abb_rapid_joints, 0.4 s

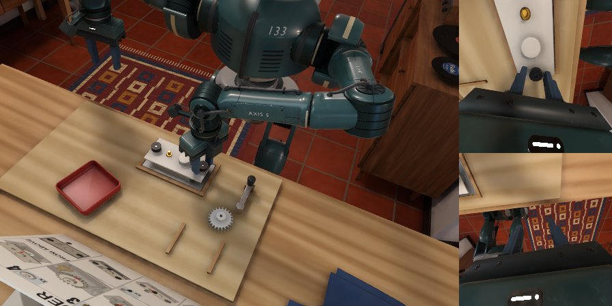R joints 133 83 -107 131 -69 106 44, 293 -327 172, 0 0 -100, 11 -99 0, 50. L joints 106 16 -105 102 104 -77 150, 402 10 65, 0 0 -100, -92 38 0, 34. Torso joints 360. Base. Camera 875 207 737, -62 -17 -77, -39 91 11
T_ROB_R: MoveAbsJ [133.0,83.1,-106.6,130.7,-68.5,106.2,43.7], vmax, fine, tool0;
T_ROB_R: g_MoveTo 50.2;
T_ROB_L: MoveAbsJ [106.5,16.3,-105.0,102.0,103.7,-77.2,149.5], vmax, fine, tool0;
T_ROB_L: g_MoveTo 34.1;
Set_torso [359.6];
Set_base [0.0,0.0,0.0];

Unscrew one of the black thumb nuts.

T_ROB_L: MoveAbsJ [106.2,16.6,-104.8,102.3,103.4,-77.3,146.7], vmax, fine, tool0;
T_ROB_L: g_MoveTo 40.4;
Set_base [-0.1,0.0,0.0];
